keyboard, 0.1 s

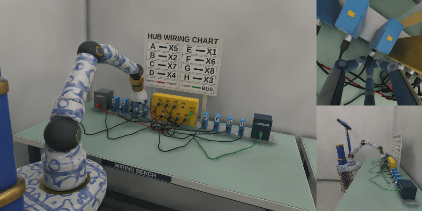R -68 482 1362, 11 95 30, 93 1 -35, 6, tips 0 -15 147, 4 8 144, -7 6 143. Base. Camera 545, 2 31 95, 100 -6 0

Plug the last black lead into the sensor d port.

> r1 w2 z11
